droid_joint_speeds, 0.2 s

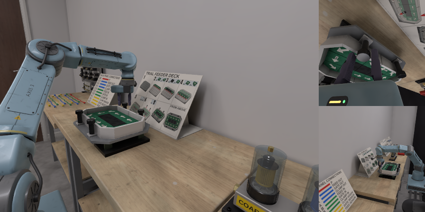R joints -68 47 -68 77 11 102 100, 529 314 119, -1 0 -100, 78 -62 0, 37. Torso joints 381. Base. Camera 124 -380 315, 64 73 -26, 75 -66 2

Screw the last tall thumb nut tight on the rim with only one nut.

[0.25, -0.23, 0.69, -0.15, -0.34, -0.27, -1.59, 0.49, -0.001, 0.000, 0.000, 0.00]
